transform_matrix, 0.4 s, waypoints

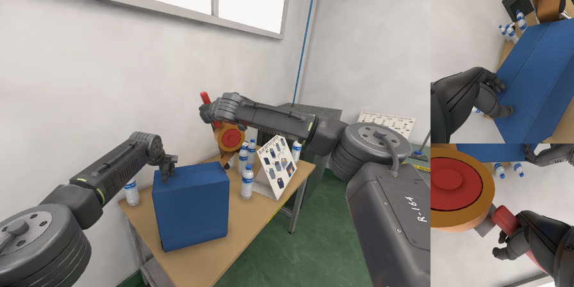R 730 -288 534, 84 -54 8, 50 69 -53, 0, tips 10 18 104, 17 30 84, 4 24 67, -7 21 69, -17 27 73. L 696 -90 311, 0 0 -100, -88 48 0, 37, tips 11 -14 104, 17 -63 105, 4 -65 105, -10 -66 102, -23 -69 92. Base. Head -23 24. Camera 138 -38 684, 84 -36 -40, -39 -92 0
right matrix: -0.233 0.497 0.836 0.730 -0.485 0.686 -0.543 -0.288 -0.843 -0.532 0.081 0.534; gripper: 0.000; thumb: 0.010 0.018 0.104; index: 0.017 0.030 0.084; middle: 0.004 0.024 0.067; ring: -0.007 0.021 0.069; little: -0.017 0.027 0.073
left matrix: -0.479 -0.878 0.001 0.696 -0.878 0.479 0.000 -0.090 0.000 0.000 -1.000 0.311; gripper: 0.037; thumb: 0.011 -0.014 0.104; index: 0.017 -0.063 0.105; middle: 0.004 -0.065 0.105; ring: -0.010 -0.066 0.102; little: -0.023 -0.069 0.092
base: 0.000 0.000 0.000
head: -0.405 0.414

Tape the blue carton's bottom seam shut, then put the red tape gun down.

right matrix: -0.242 0.488 0.838 0.732 -0.503 0.676 -0.539 -0.283 -0.830 -0.552 0.082 0.531; gripper: 0.001; thumb: 0.009 0.020 0.104; index: 0.017 0.027 0.081; middle: 0.004 0.025 0.066; ring: -0.007 0.020 0.066; little: -0.013 0.024 0.067
left matrix: -0.478 -0.878 0.002 0.697 -0.878 0.478 -0.001 -0.090 0.000 -0.002 -1.000 0.306; gripper: 0.040; thumb: 0.013 -0.014 0.105; index: 0.018 -0.066 0.105; middle: 0.004 -0.066 0.105; ring: -0.010 -0.067 0.102; little: -0.023 -0.068 0.092
